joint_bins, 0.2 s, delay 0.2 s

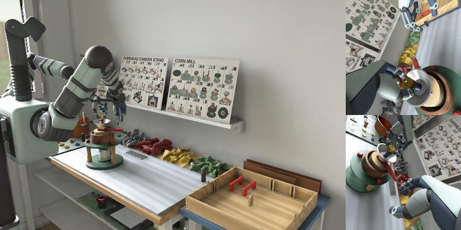R joints 161 31 34 127 22 -13 -38, 432 -98 283, 0 0 -100, 74 67 0, 39, tips 13 13 105, 20 65 106, 5 65 105, -8 34 55. L joints 144 35 57 124 44 -6 -32, 448 77 274, 0 0 -100, -82 57 0, 13, tips 11 -21 104, 15 -57 106, 5 -38 62, -8 -35 55. Torso joints 785. Base. Camera -375 -1211 657, 70 66 -25, 68 -73 -1

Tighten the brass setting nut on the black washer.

128 128 128 128 128 128 128 124 128 128 128 128 128 128 128 128 128 128 128 128 128 128 128 128 128 128 128 0 127 127 128 129 129 128 128 128 128 128 128 128 128 128 128 128
